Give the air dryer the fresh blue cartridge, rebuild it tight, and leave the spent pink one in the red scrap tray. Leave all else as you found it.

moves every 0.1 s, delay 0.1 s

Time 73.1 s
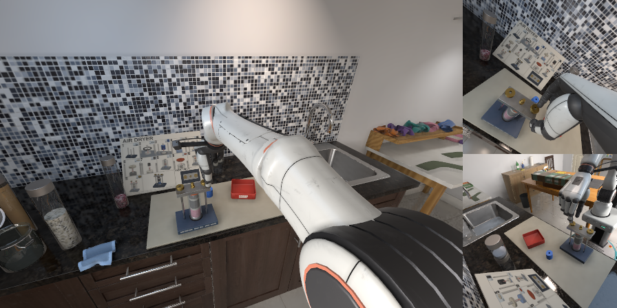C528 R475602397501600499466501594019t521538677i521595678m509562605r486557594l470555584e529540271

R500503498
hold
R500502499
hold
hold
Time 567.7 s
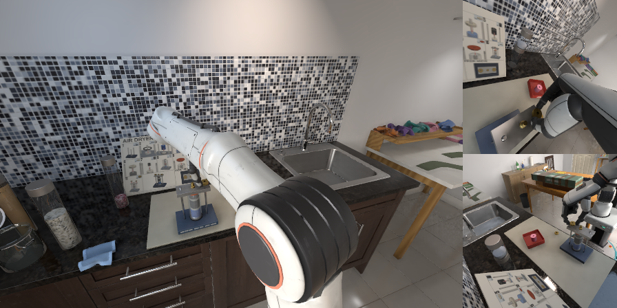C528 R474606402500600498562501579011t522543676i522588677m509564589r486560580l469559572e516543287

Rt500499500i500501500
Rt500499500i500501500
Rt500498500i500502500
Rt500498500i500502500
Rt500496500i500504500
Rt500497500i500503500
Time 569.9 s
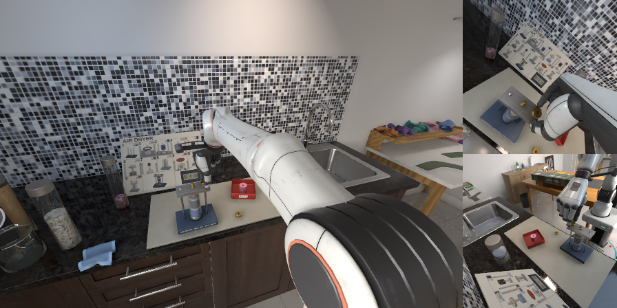C528 R473606401503600499449503586020t521537676i521596678m509561605r486557593l470556584e527540278

R501499500500471502500
R501500499499471501500
R500500499499469501500
R500499499499466501500
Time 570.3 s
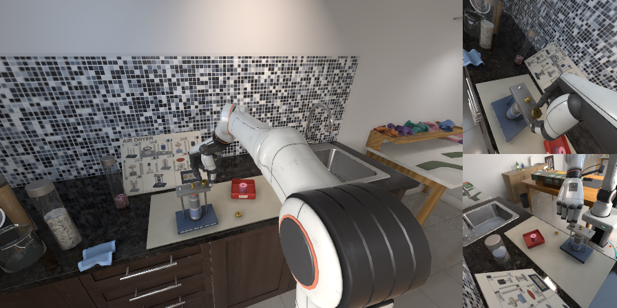C528 R473606401503600500417502556020t521537676i521596678m509561605r486557593l470556584e526542287

R501499499499466501500
R501500499498468501500
R501500499498474501500
R501500499498482500500
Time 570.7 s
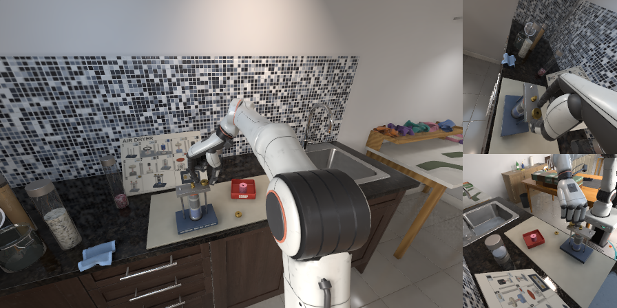C528 R473606401502600502401502514020t521537676i521596678m509561605r486557593l470556584e525546298

R501499499498491500500
R500499499499497500500
hold
hold
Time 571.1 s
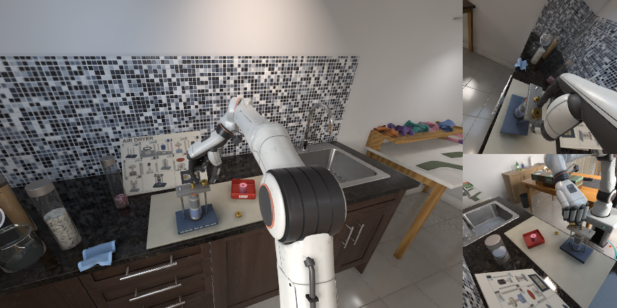C528 R473606400502600501400502496020t521537676i521596678m509561605r486557593l470556584e524549305

Rt500499500i500501500
Rt500504500i500496500
hold
hold
Rt500503500i500496500
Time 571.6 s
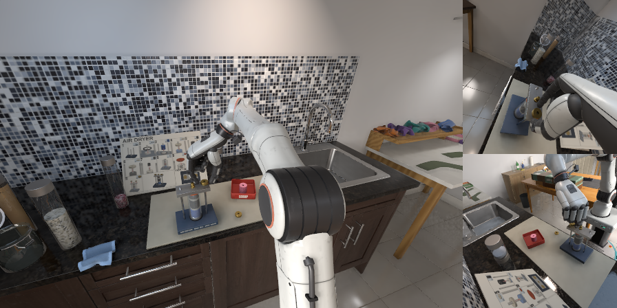C528 R473606400502600501400502497016t522540676i522593678m509562605r486557593l470556584e524549305

Rt500503500i500496500
Ri500496500
Rt500499500i499500500
Rt500505498i501494498m500500498r500501499l500500499
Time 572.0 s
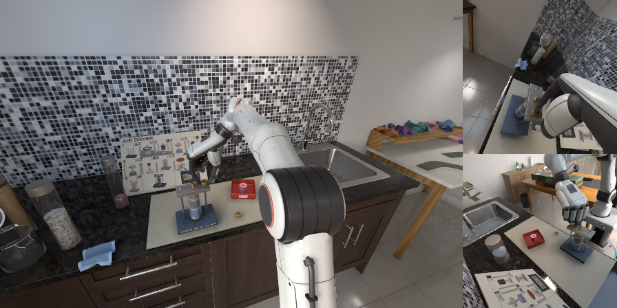C528 R473606400502600501400502497013t522542676i522591678m509562605r486557593l470556584e524549305

Rt501512497i502488496m500499495r500500496l501500496
Rt501516496i502484495
R501499499500502500500i502485496m500500495r500500496l501501496
R501499499500506500500t501515496m500500495r500500496l501501496
R501499499500514500500r500500496
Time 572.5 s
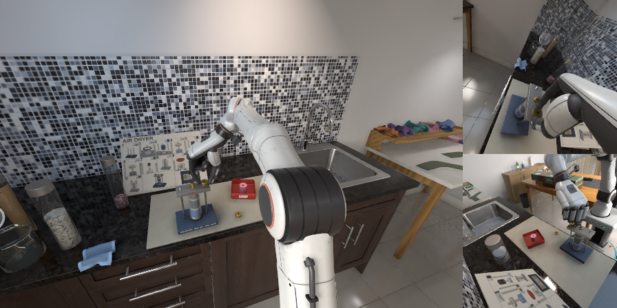C528 R473606400502600500400502501010t522544676i522589677m509561599r486557588l470557579e524549304

R501499499500522500500m500500496r499501496l500501497
R501499499501529500500m500500496r499501496l500501497
R502499500501534500500
R502499500502534500500t503515496m500500496r500501496l500501497
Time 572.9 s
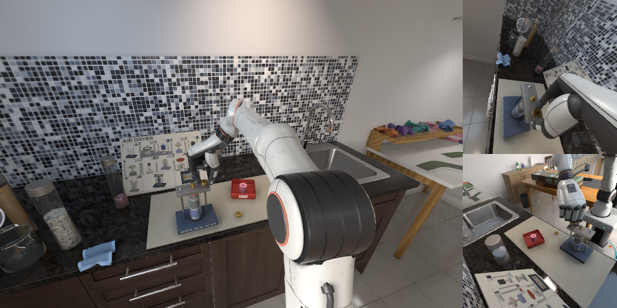C528 R473606401502600499407502536010t520544676i522589678m510561594r486557584l470558576e525545295

R502499500502532500500
R502499499502531500500m500501497r500502498l500501498
R501499499502529499500
R501499499501528499500m500502498r499502499l500501499
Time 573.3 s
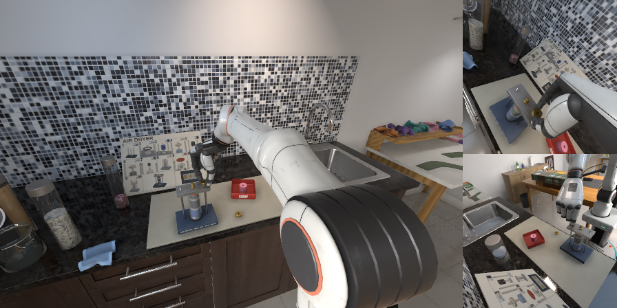C528 R473606401501600498438502579010t521544676i522589678m510562590r486559581l469559573e527541279

R501499500501527499500
R501499500501527499500
R501499499501527499500r500502499
R501499499501528499500
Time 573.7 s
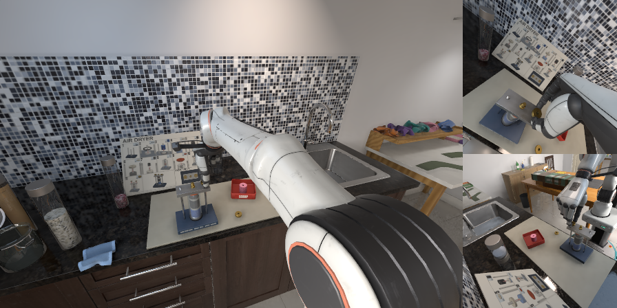C528 R473606402500600498476502597011t521544676i522589678m510564589r485560580l469560572e527540275

R501499500501530499500
R501499500500532498500
R501500499500534498500
R501500500500534498500
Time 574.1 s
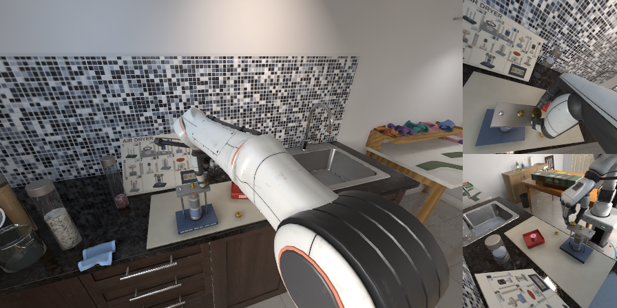C528 R473606402499600499525502597011t521544676i522589678m510564589r486561579l469560572e523541278

R501500500499531499500
R501500500499525499500
R501500499499516498500
R501500499499509498500
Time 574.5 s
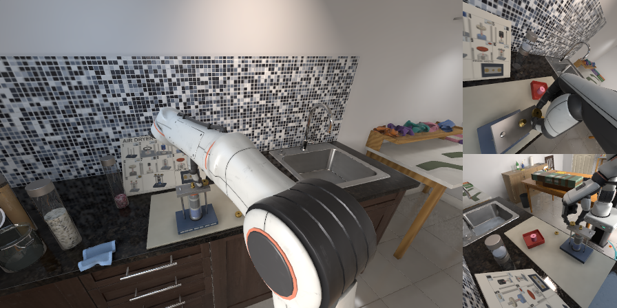C528 R474606402499600499558501582011t521544676i522588677m510564589r486561579l469560572e518542284

hold
hold
hold
Rt502508498i501492498
Rt500501500i500499500
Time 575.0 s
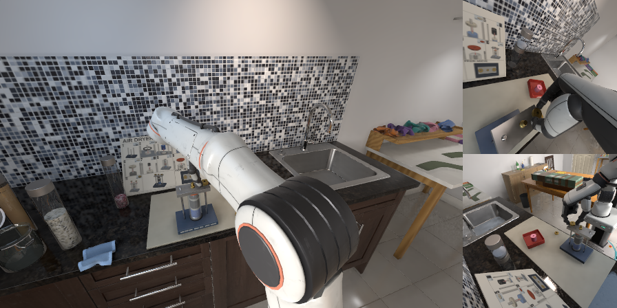C528 R474606402500600498562501579013t521542676i522590678m510564589r486561579l469560572e516543287

Rt500499500i500501500
Rt500498500i500502500
Rt500498500i500502500
Rt500498500i500502500
Rt500497500i500503500
Rm500499502r500499502l500499502
Ri499503500m500499508r500500505l500500504
Rt500498500m499497510r500497508l500498505
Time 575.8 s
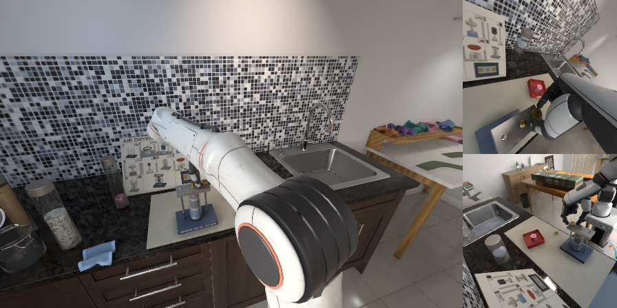C528 R474607402500600498562501579018t521539676i522594678m510563590r486561581l469559573e516543287

R501499500500498501500m500497507r500499504l501497508
R501499499500494501500i500501500m499500508r500496506l501498505
R502499499500487500500r500498507l501500504
R502499499500477500500m499502505l501500502
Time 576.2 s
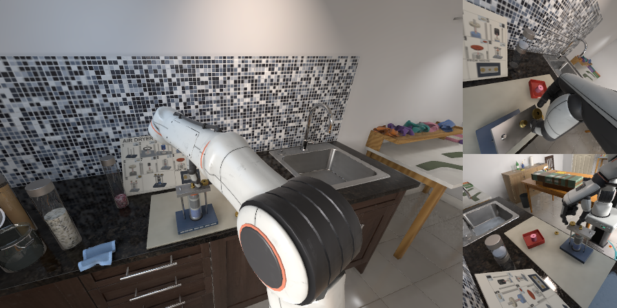C528 R474607402500600498556502583020t521537676i521596678m509560601r486558588l469557581e518543285

R502498499500470500500t501500501m500501503r500500503l500500502
R502498499501465501500r500500501
R502499499501463502500r500500501l500499501
R502498499501466502500l501499501
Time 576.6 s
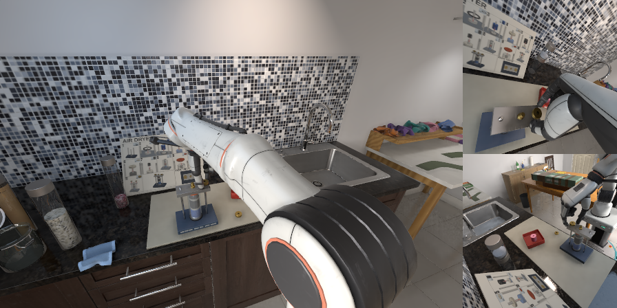C528 R473607402502600497511503599021t521537677i522597678m509562605r486557593l469557583e525540277

R501498499501470501500
R501498499501472501500l501499501
R502499499500473502500
R502499499500473502500
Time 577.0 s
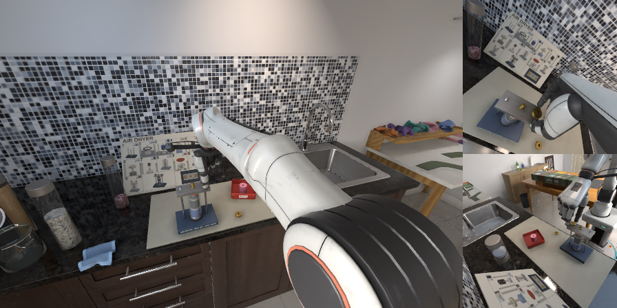C528 R473606401503600498470502595021t521537677i522597678m509562605r486557594l470556584e527540276

R501499500500473502500
R501499500500473502500
R501499500500472501500
R501500499499470501500
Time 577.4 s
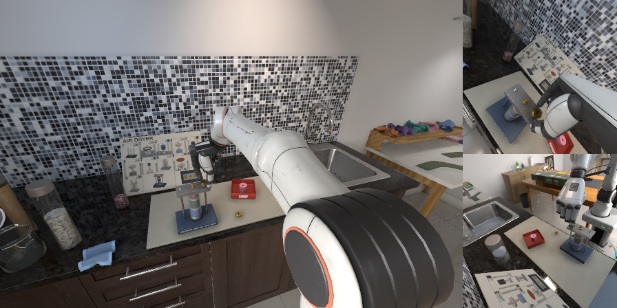C528 R473606401502600500430502571021t521537677i522597678m509562605r486557594l470555585e527541282

R501500499499467501500
R501499499499466501500
R501499499499467501500
R500500499498469501500
